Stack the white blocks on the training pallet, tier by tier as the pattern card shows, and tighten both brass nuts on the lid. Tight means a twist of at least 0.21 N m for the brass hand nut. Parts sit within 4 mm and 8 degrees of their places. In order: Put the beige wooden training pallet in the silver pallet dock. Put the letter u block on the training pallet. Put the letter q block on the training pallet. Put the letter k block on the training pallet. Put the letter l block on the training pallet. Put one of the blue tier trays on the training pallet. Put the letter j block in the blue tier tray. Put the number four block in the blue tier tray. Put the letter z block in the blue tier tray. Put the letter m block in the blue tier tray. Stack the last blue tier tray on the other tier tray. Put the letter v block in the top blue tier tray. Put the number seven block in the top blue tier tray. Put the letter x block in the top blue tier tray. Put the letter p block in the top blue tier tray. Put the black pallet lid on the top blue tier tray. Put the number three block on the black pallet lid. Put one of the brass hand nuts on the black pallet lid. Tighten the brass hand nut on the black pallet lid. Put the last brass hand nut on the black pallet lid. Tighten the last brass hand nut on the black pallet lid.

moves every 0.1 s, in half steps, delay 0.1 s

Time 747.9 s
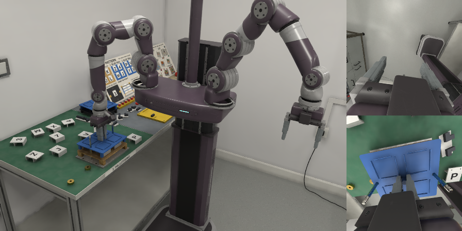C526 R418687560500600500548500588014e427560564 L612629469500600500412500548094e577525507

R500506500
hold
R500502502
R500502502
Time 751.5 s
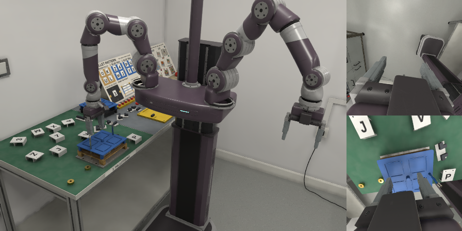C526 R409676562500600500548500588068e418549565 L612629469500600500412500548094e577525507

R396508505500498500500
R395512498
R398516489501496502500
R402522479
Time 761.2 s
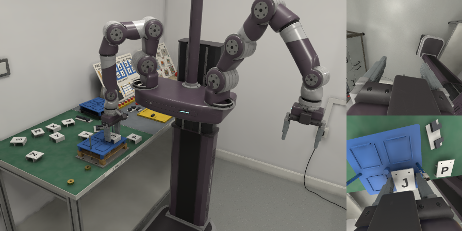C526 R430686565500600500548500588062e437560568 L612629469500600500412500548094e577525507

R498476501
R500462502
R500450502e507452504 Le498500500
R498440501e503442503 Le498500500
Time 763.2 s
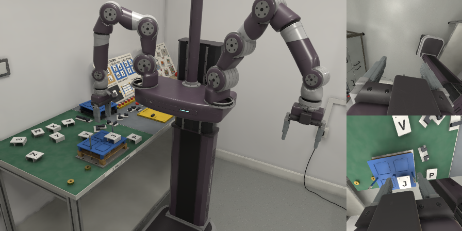C526 R413666578500600499545501589068e431542579 L612629469500600500412500548094e577524506

R426508566502476500500
R433510560502468500500
R437510552501464502500
R442510549501464502500
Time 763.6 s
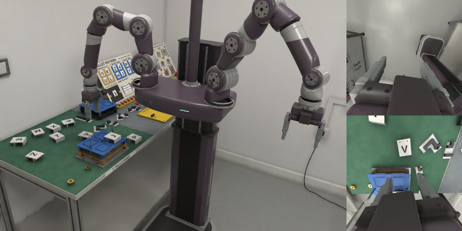C526 R400668590501600498529501596068e425545586 L612629470500600500412500548094e577524506

R442512549504464501500
R442514549502464500500
R442516549501464502500
R445518548501464502500
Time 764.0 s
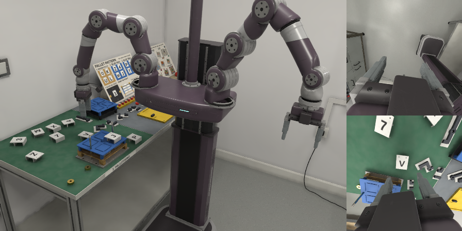C526 R388671600501600499502501600068e418551592 L612629469500600500412500548094e577524506

R447518548502464500500
R447518548502462500500
R447518548501464502500
R445518548501464502500
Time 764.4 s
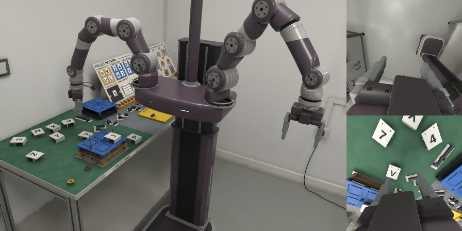C526 R376675611501600499475501597068e412558598 L612629470500600500412500548094e577524506

R445518548501464502500
R445518548500464502500
R439522555500466502500
R431528559502472500500
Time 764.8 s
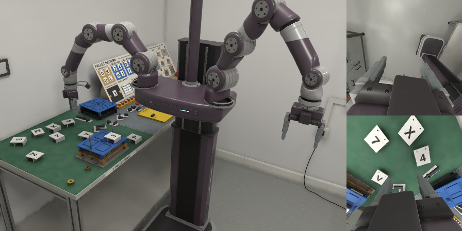C526 R365679622501600499451502587068e406567604 L612629470500600500412500548094e577524506

R437542554502484500500
R449556545501492502500
R468562527
R484558513
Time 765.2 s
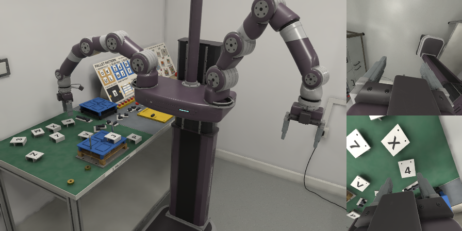C526 R353689633501600499442502581068e400584611 L612629470500600500412500548094e577524506

R493550504
R498540501
R500534500
R500530498
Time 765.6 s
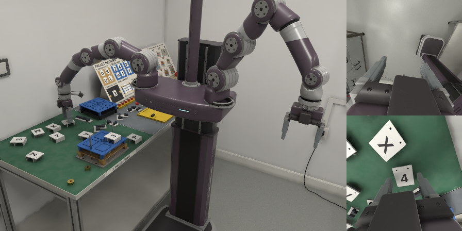C526 R351699634501600499442501581068e399596612 L612629470500600500412500548094e577524506

R499524498
R500518498
R500512500
R500506500
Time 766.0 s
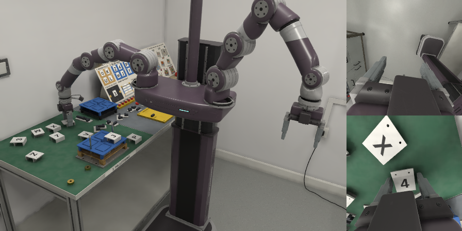C526 R351705634500600499442501581068e399602612 L612629470500600500412500548094e577524506

hold
hold
R500498498500500500460
R500498498500500500460
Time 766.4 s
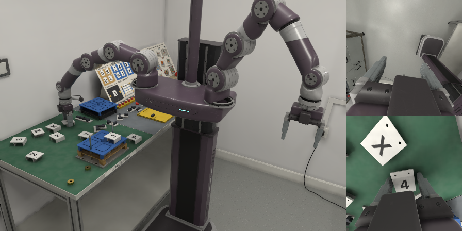C526 R351705634500600499442501581067e399603612 L612629470500600500412500548094e577524506

R500498500500500500460
R502498500500500500490
R502498500500500500490
R500498500500500500490
hold
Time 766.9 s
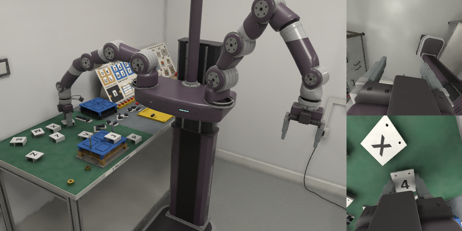C526 R351705634500600499442501581052e399603612 L612629470500600500412500548094e577524506

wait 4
R502498499
R503498497
hold
hold
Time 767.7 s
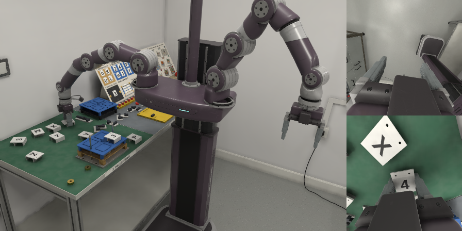C526 R351705633500600499442501581052e399603612 L612629470500600500412500548094e577524506

hold
R502494500
R500490498
R500486498
R500480498
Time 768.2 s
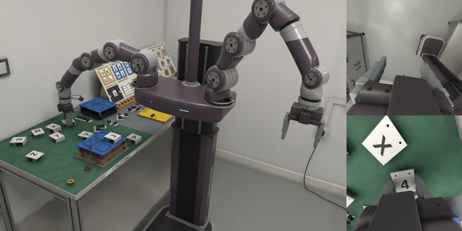C526 R351704633500600499442501581052e399602611 L612629470500600500412500548094e577524506

R500468500
R502456499
R508444492
R517436484500502500500
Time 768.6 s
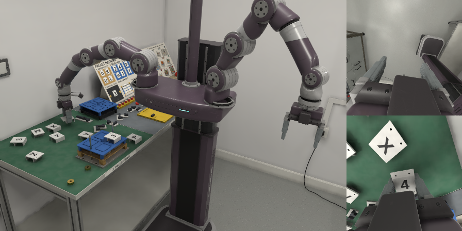C526 R351698633500600500442500581052e399596611 L612629470500600500412500548094e577524506

R532436471500512500500
R546440458500522498500
R551454453499530498500
R549470453499534498500
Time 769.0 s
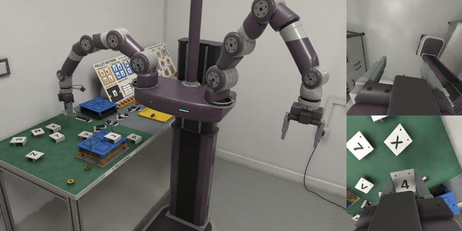C526 R357685627499600500449499586052e402578608 L612629470500600500412500548094e577524506

R547482454499536498500
R546488456499536498500
R548492456499538498500
R550492457499538498500
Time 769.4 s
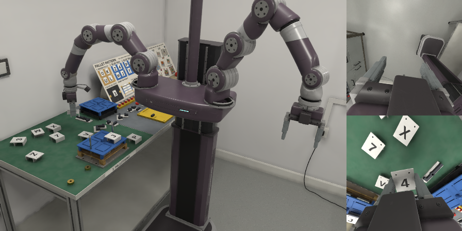C526 R367681618500600500472500596052e406568603 L612629470500600500412500548094e577524506

R548490456498536500500e525474475
R546490456500536500500
R546490456500536498500
R546490456499536498500
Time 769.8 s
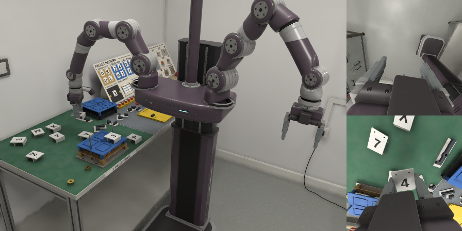C526 R378679607500600500503500600052e412560596 L612629470500600500412500548094e577525507

R547492454498536500500
R546492456498536500500
R546492456498534500500
R551492453500534498500
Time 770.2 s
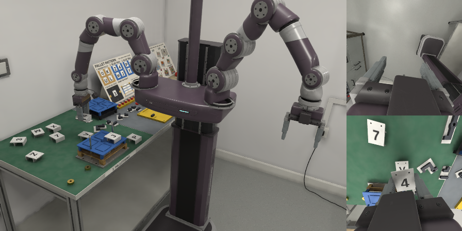C526 R387677599500600500526500596052e415556592 L612629470500600500412500548094e577525507

R560490443500530498500
R568488435498524500500
R571490431
R568496437
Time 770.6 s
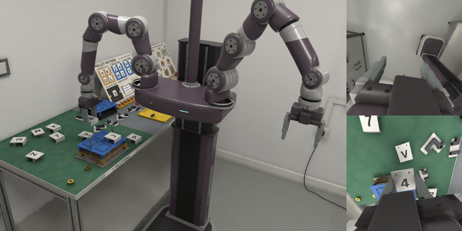C526 R399675586500600500547500588052e420551584 L612629470500600500412500548094e577525507

R554512450
R535530466
R519538482
R506536493500500500500
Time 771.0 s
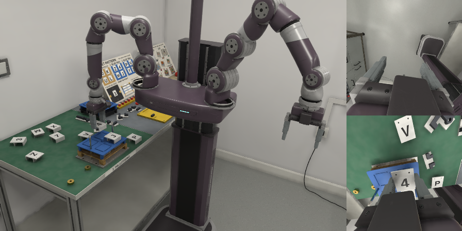C526 R411679575500600500548500588052e422554576 L612629469500600500412500548094e577525507

R500528498
R500520500
R500512500
R500506500
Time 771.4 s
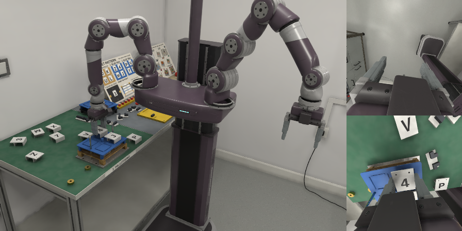C526 R412684574500600500549500587052e421558575 L612629469500600500412500548094e577525507

hold
hold
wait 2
R500500502
R498502501
